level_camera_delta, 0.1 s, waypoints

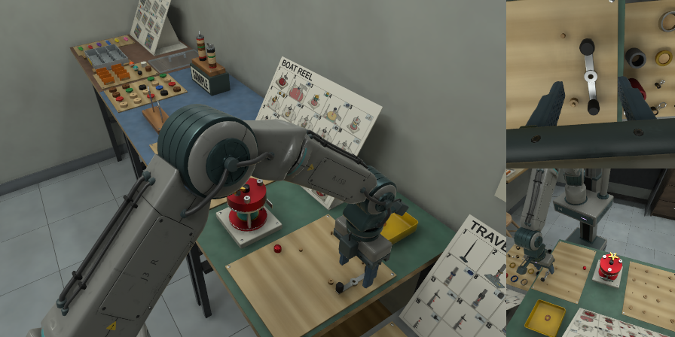R 182 685 526, -1 100 0, 52 0 -85, 61. Camera 731, -3 61 79, 100 5 0

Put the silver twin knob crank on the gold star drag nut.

R500523500500500500468
